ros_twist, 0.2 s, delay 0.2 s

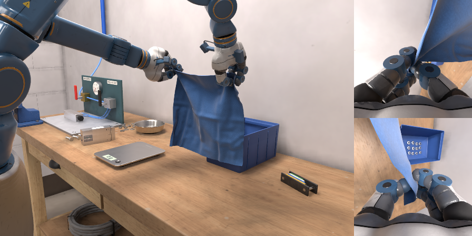R 358 -662 302, 44 -22 -87, 56 -69 46, 0, tips 0 -7 111, 16 7 114, -16 7 113. L 501 -490 319, 63 -72 -31, -34 11 -94, 0, tips 0 1 114, 22 -2 116, -22 1 115. Camera -481 -541 385, 97 4 -23, 4 -100 0

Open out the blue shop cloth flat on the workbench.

right_twist: {linear: {x: 0.014, y: -0.015, z: 0.019}, angular: {x: -0.11, y: 0.11, z: 0.02}}
right_gripper: {position: 0.000}
right_thumb: {thumb_x: 0.000, thumb_y: 0.000, thumb_z: 0.000}
right_index: {index_x: 0.000, index_y: 0.000, index_z: 0.000}
right_middle: {middle_x: 0.000, middle_y: 0.000, middle_z: 0.000}
left_twist: {linear: {x: 0.025, y: -0.021, z: -0.011}, angular: {x: 0.04, y: -0.20, z: -0.15}}
left_gripper: {position: 0.000}
left_thumb: {thumb_x: 0.000, thumb_y: 0.000, thumb_z: 0.000}
left_index: {index_x: 0.000, index_y: 0.000, index_z: 0.000}
left_middle: {middle_x: 0.000, middle_y: 0.000, middle_z: 0.000}
